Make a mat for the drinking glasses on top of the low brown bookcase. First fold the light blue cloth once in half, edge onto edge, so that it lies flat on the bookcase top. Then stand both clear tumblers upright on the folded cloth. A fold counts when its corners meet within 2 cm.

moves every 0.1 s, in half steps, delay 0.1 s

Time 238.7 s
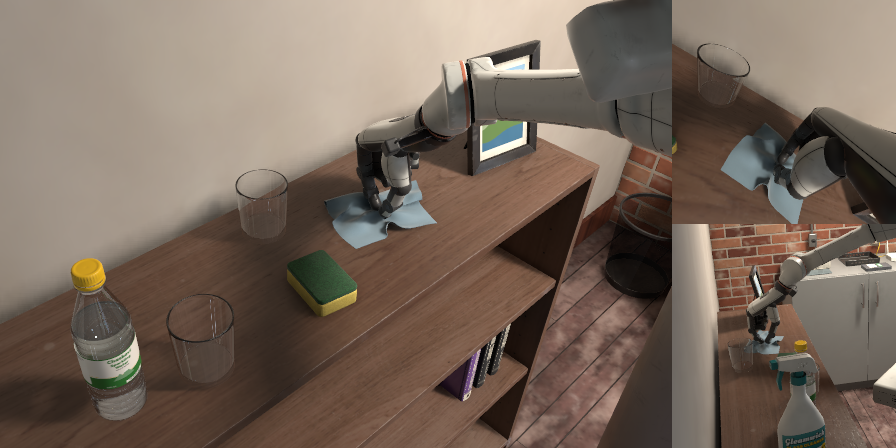C539 R526666474500600500445501583000t523556673i524576674m509561598r486557588l470557579e592568362

R500508500t500499501i499502501m500500496r500501496l500501497
Rt500498502i499503502m500500496r500501496l500501497
R501510502t500496502i499505502m500500496r500501496l500500497
R501512502t499495502i499505502m500501497r499501497l500501497
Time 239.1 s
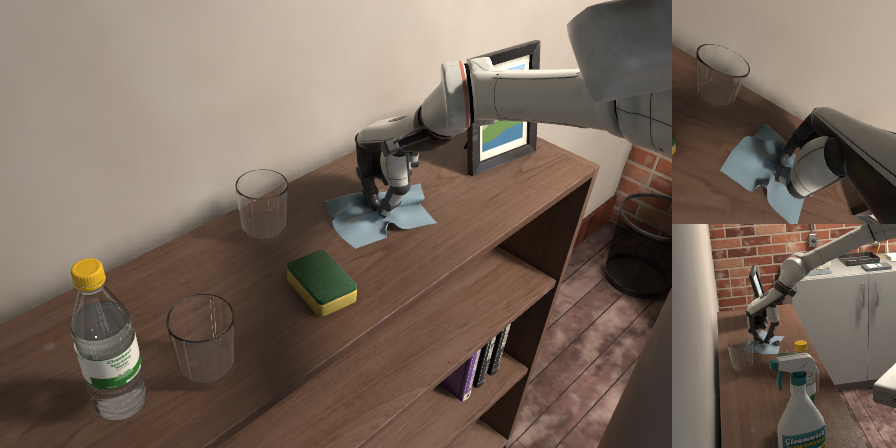C539 R526666475500600500445500583000t522555674i524577675m510561593r486558584l470558576e592568363

Ri499505502m499502499r499502499l500500499
R500514500t499496502m499502501r499501501l500500501
Rt499495502i499506502m499500506r500500505l501498505
R500514500t499494502i499507502m500499506r500499505
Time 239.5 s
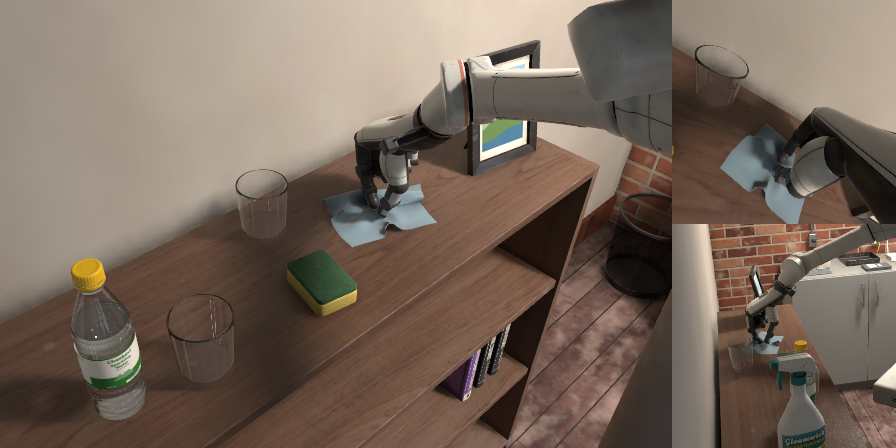C539 R526665475500600500445500584000t522553675i523579676m509563592r486559583l469558575e592568363

Rt499493502i499507502m500499511r500499510l501496505
R503514500t499498501i499504501m500500509l500499506
R503512500t500503500i500499500m500500504r500500503l500500503
Rt500508498i500494498m500500496r500500496l501502498
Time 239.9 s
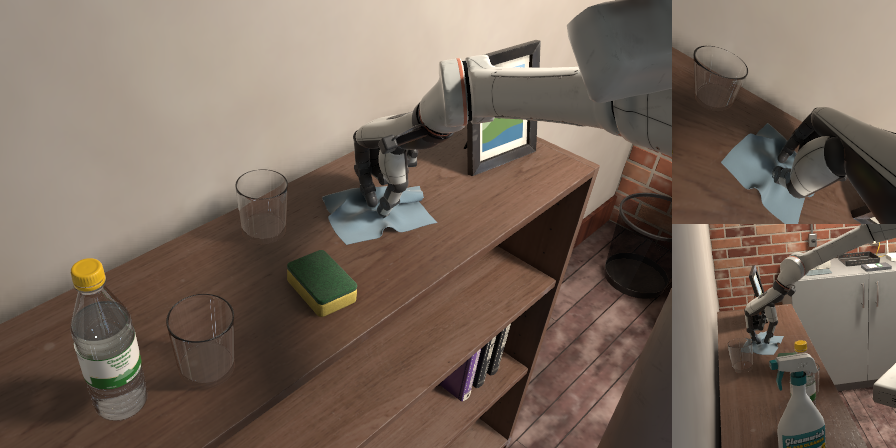C539 R525665476500600500445500584000t522552675i523582677m509562604r486557593l470555582e591568363

R501512502t500510497i501492497r500500496
Rt501515495i502488496m500500495r500500496l501501496
R500510503t501512496i501491497m500500496r500501496l501501497
Rm500500496l500501497
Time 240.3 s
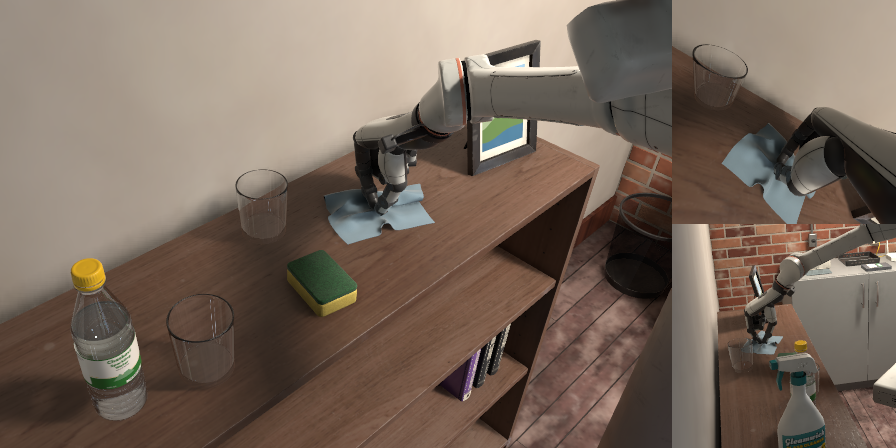C539 R525666476500600500445501583000t522559673i524575674m509562598r486558588l470557579e591568364

R500510500t501510497i501493498m500500496r500501496l500501497
R500510500i501492497m500500496r500501496l500501497
Rt501511496m500500496r500501496l500501497
R500512500t502512496m500501496r500501496l500501497
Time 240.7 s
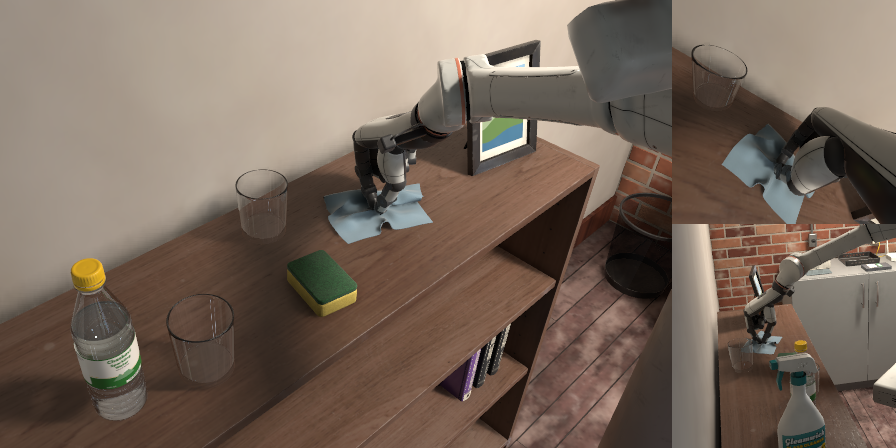C539 R525665476500600500445500583000t522558674i524574675m509562593r486559583l469558574e591568364

Ri502491497r499501497l500501498
Rm500502498r499502498
Rm500501498
hold
hold
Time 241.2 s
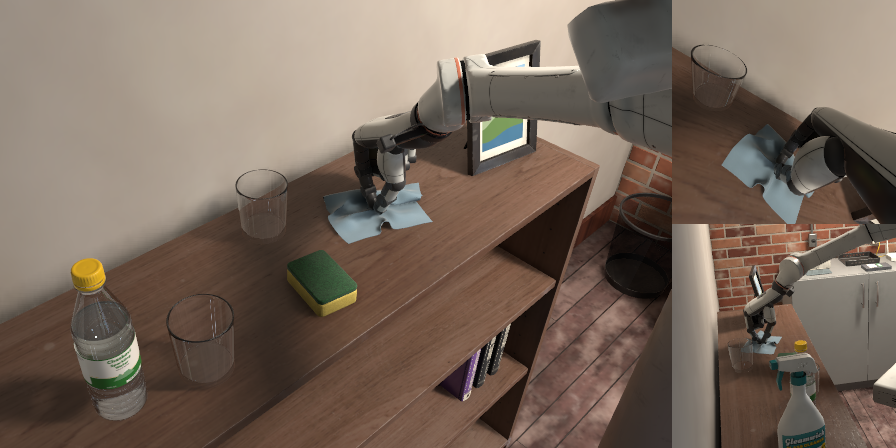C539 R525665477500600500445500583000t522558674i525574675m509564589r486561580l469559572e591568364

R502500499
R502498499
R500494500t502513496i501490496
R502488499
R502484499
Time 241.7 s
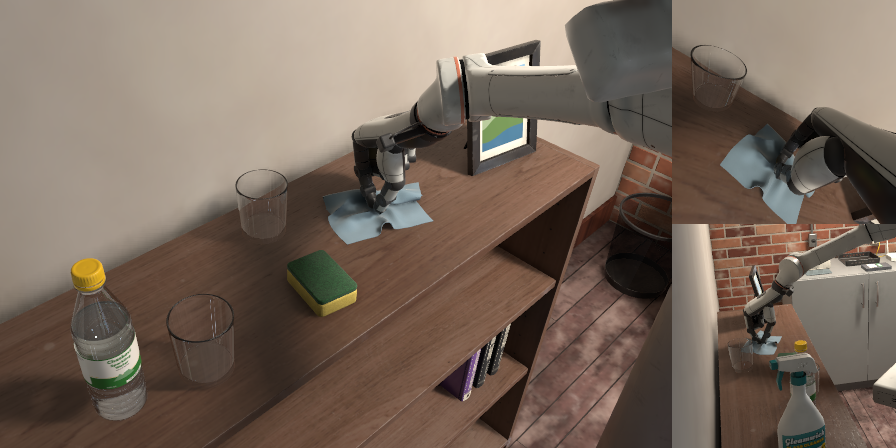C539 R525665477500600500445501583000t522559674i524574675m509564589r486561580l469559572e591568364

R502484499r500501499
Ri502489496
Rt500498502i499504503m499498517r500496514l501496512
hold
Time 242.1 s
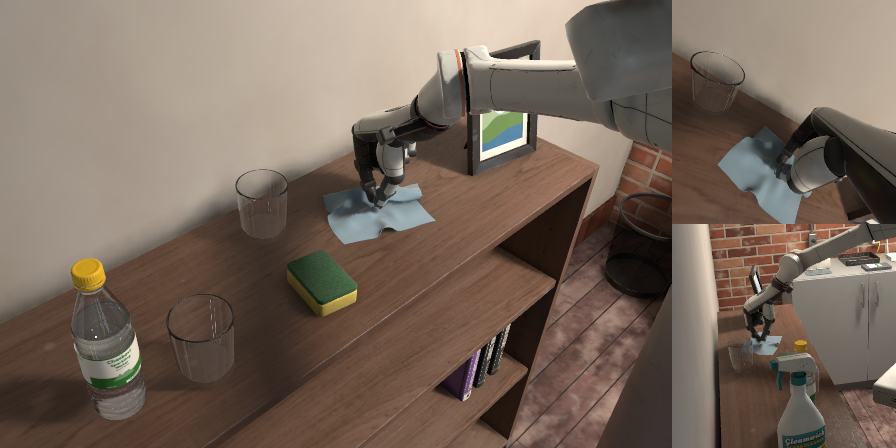C539 R525663477500600500445500584000t522559674i524575676m509564589r486561580l469559572e591568363

Rt500499502i499501502
R502494499t500492501i499506500r500500503
R502480499t500487500i498512500r500500501
R504466499t500483500i498516501
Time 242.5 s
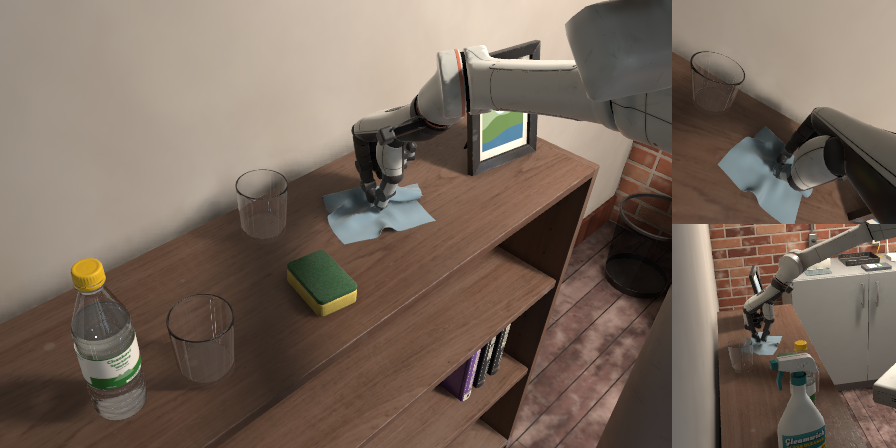C539 R525662477500600500445501583000t521554677i523580678m508562606r486557593l470555584e591568363

R513454499500496500500i499512500
R526450499500488500500t500493500
R545454503500480500500
R559462504498472501500
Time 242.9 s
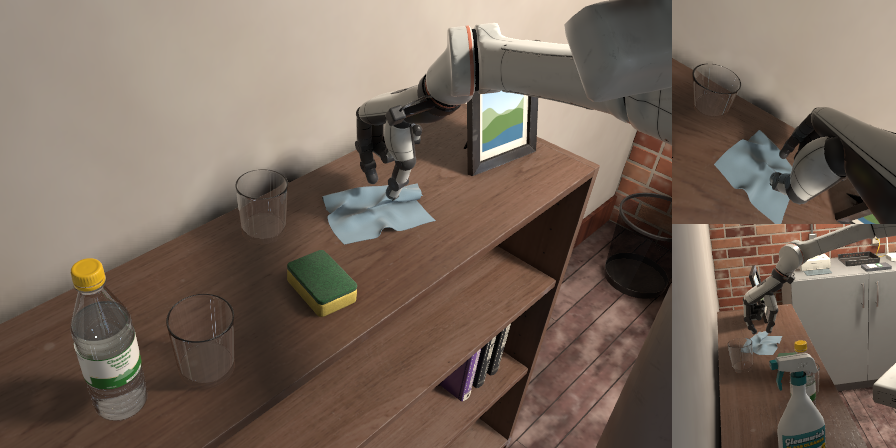C539 R528652477500600500440500580017t521540676i522593678m508562606r486557594l470555584e594567360

R563466506498470501500
R559468504500472500500
R545476503500478500500
R531484502498486501500
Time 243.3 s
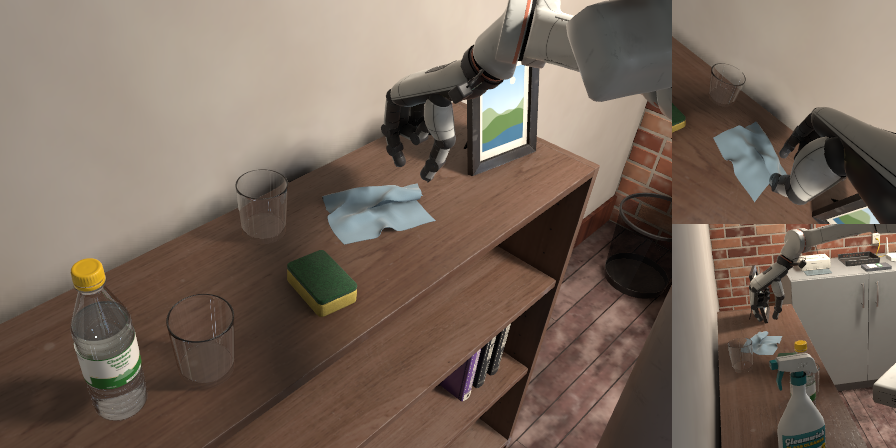C539 R541645478500600501424499566018t521539676i522594678m508562606r486557594l470555584e596567361

R516494500497494500500
hold
Ri500501500
hold
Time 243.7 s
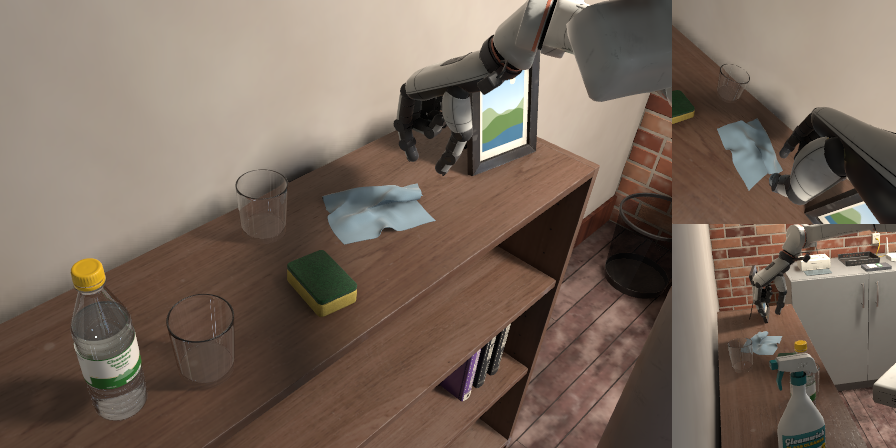C539 R543644478500600500422500562018t521539676i522594678m508562606r486557594l470555584e596567362

Rm499500500
Rt500501500i501500500
R502504493499506498500t500503500i500498500m499500499
R505510485497514497500t500501500i500501500
R507516475496522495500t500503499i500498499
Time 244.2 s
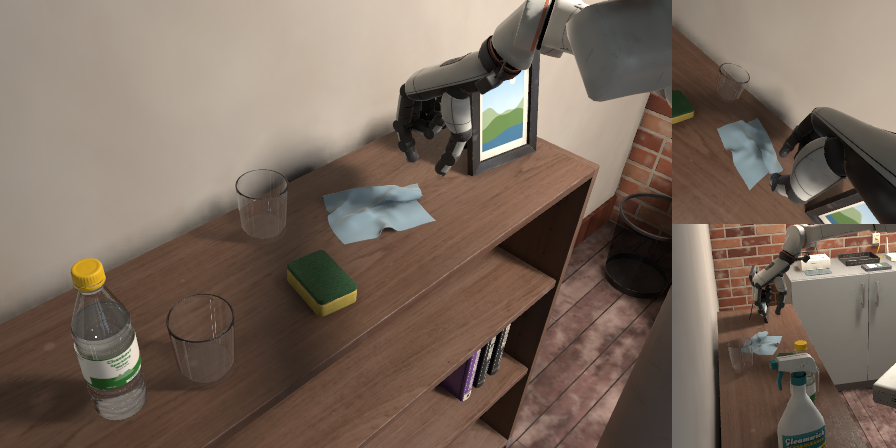C539 R544645477501600499424501565016t521540676i523593678m508562606r486557594l470555584e596567360

R509522468495528494500t501510498i502491498m500499497r500501497l501501498
R509526465493530492500t500500501i500499500m499499500r500501500l501500500
R509528465493530492500t500503500i500498500m499500499r500500499
R508536472495522494500t499494501i500505501m499500501r500500501
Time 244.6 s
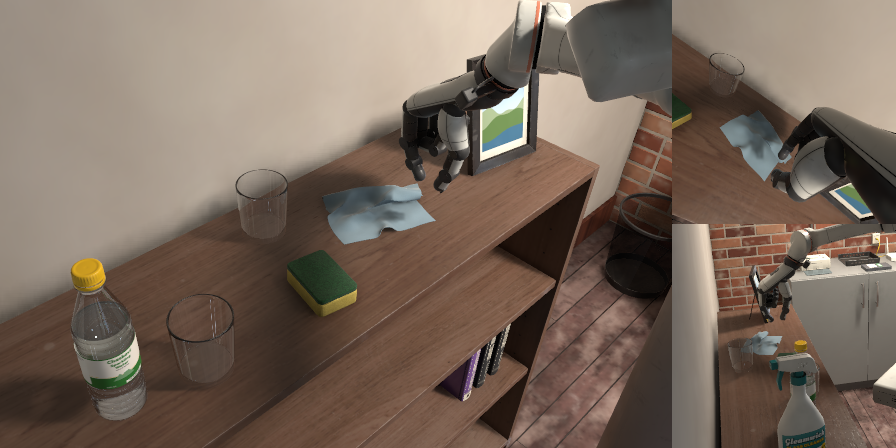C539 R545650471504600494437507578007t522546675i524587677m507562604r486557592l470556583e597566355

R506544479497512497500m500500501r500500501l500500501
R505546488m499500501r500500501
R503538492i501501500
R503524495
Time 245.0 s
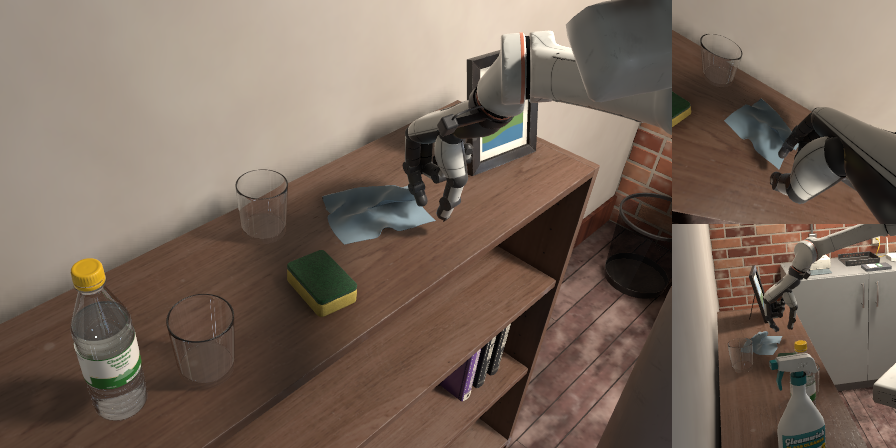C539 R546660466505599491447510584015t521541676i525592678m507562605r486557594l470555585e597566353

hold
hold
hold
R503500500499502498500
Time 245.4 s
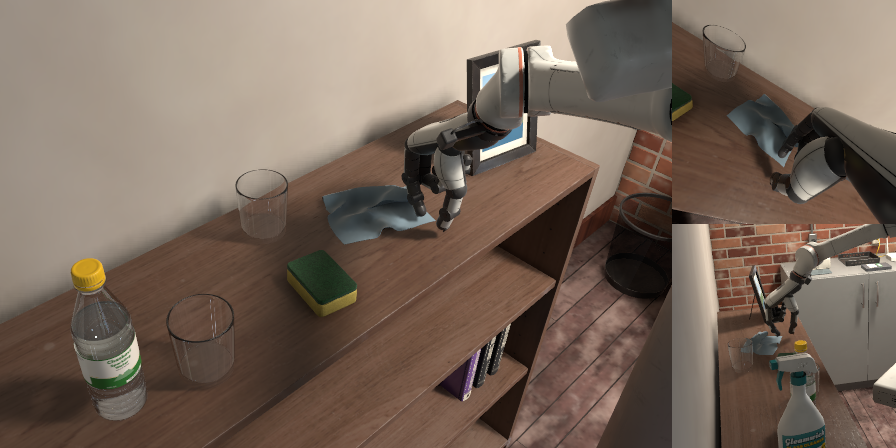C539 R546662466505599491446510584015t521541676i526591678m506562605r486557594l470555585e597566353

R501504502
R500506500
R502506499
R502506499m499500500
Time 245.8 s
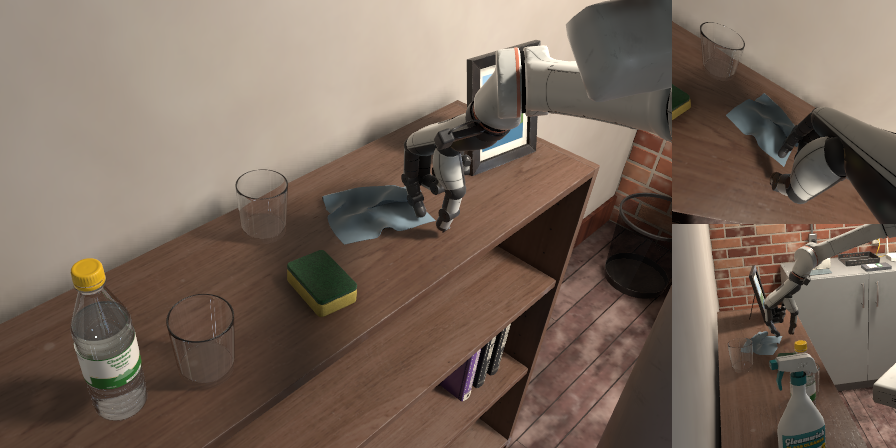C539 R546663466506599491447511584015t521541676i526591678m506562605r486557594l470555585e597566353

R502506499
R502506499
R502508499i499501501m501500500
R502498499i498501501
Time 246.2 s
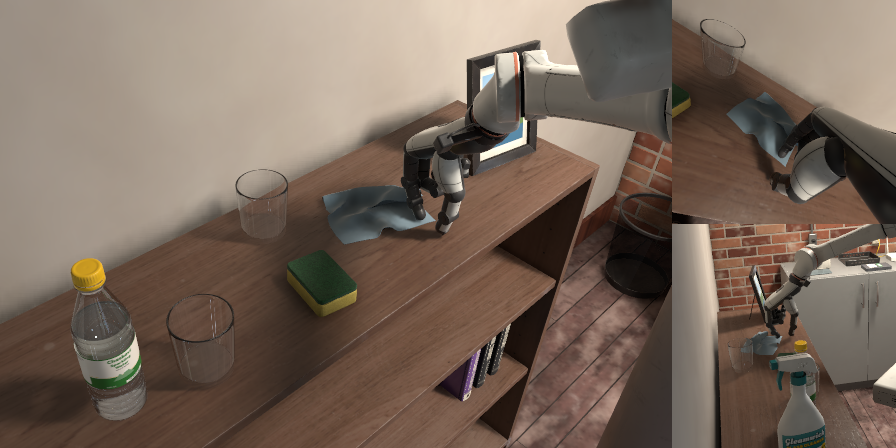C539 R546664466506599491447511584014t521541676i526591677m505562605r486557594l470555585e597566354

Ri497502501
Ri497502500m501500500
Ri497501500
Ri497501500
Ri496501500
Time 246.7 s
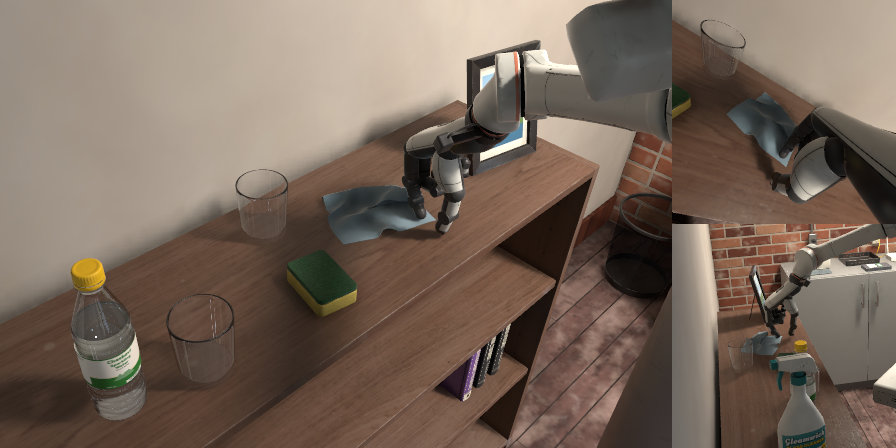C539 R546664466506599491447511584015t521541676i523592678m508562605r486557594l470555585e597566354

hold
Ri496500500m501500501
R503500497i497500500
R503502497501500502500
R505502496
R506502495
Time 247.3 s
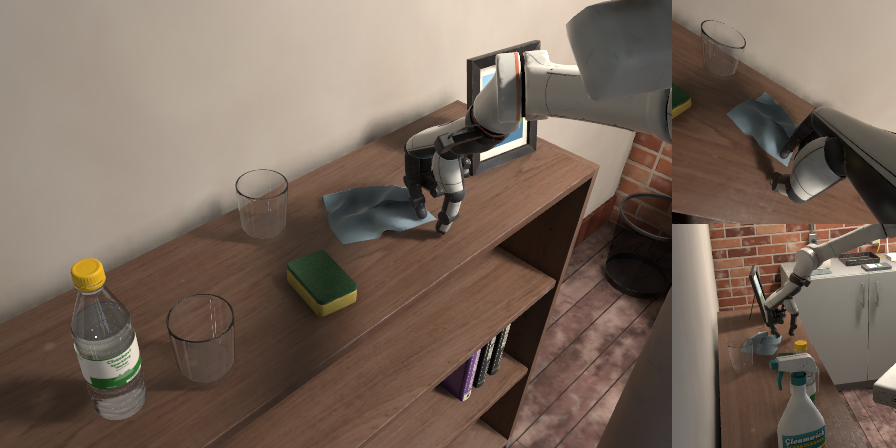C539 R546664466505599491447510584015t521541676i521592678m509561605r486557594l470555585e597566353

R509502489
R512502484
R515502481
R517500477499498498500
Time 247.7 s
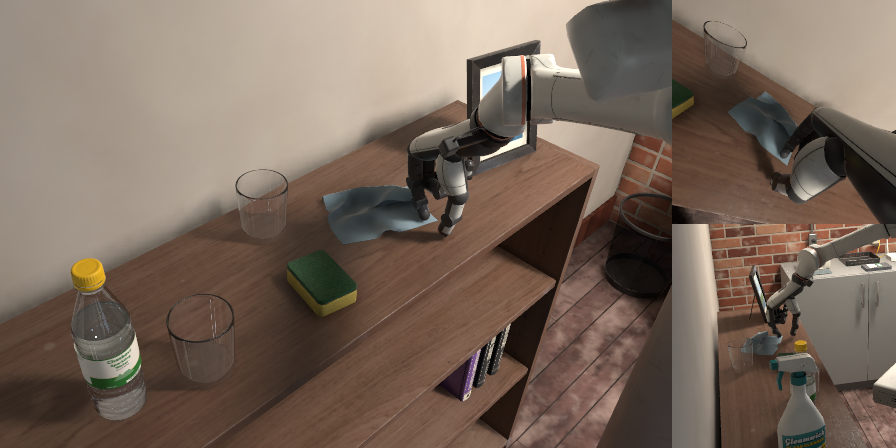C539 R548664464505600492447510584016t521541676i521593678m509561606r486557594l470555585e598566351

R519500476i498498499
R517500474
R517500477
R516500478
